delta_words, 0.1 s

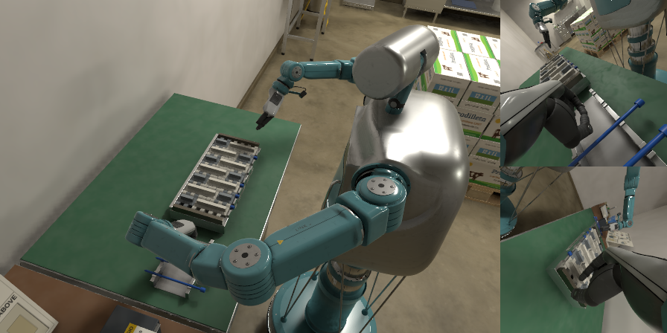R 103 787 1100, -40 91 12, -30 0 -95, 11, tips 16 29 124, 15 65 126, 6 44 74. L -100 861 581, 12 99 -6, -39 -1 -92, 0, tips 17 -39 106, 20 -49 107, 7 -45 65. Base. Camera 911, 6 67 74, 100 -8 0

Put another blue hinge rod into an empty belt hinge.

R left 1 near 1 tipaway 0 open 1t499500500i499500499m500500499 L left 2 down 1 near 1 tipaway 0t501494497i501504498m500500499 B500500500
